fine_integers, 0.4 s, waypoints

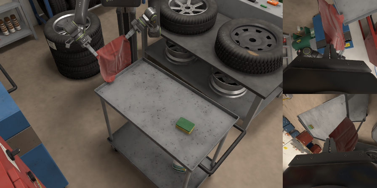R 628 -103 1038, 28 64 -72, -69 -39 -61, 2. L 440 75 1036, 39 -72 -57, 92 29 26, 2. Camera 1772 280 2001, -65 -6 -76, -6 100 -3
62814,-10289,103767,-21367,10355,369,187,44016,7509,103555,14254,16963,-4286,207

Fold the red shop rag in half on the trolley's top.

60443,-12456,105767,-21316,10376,429,0,43644,7075,104555,14086,16810,-4436,390
